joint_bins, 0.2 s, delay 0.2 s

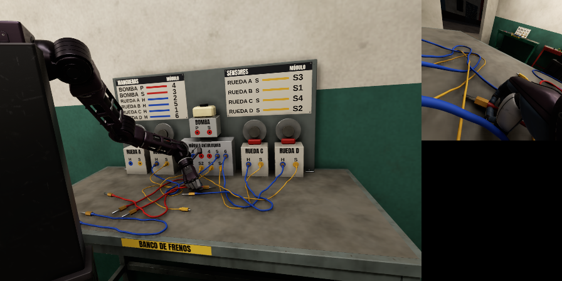R joints 41 17 107 52 -97 -69 143, 172 -545 3, -14 -38 -91, -93 36 0, 0, tips 14 28 90, 16 46 92, 5 37 56, -8 34 51, -18 33 46. Torso joints 885. Base. Camera -688 -199 423, 88 -41 -22, -44 -90 -7

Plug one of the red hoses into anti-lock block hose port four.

135 120 134 153 127 134 112 0 128 128 128 128 128 128 128 128 127 128 129 127 128 129 127 128 128 128 128
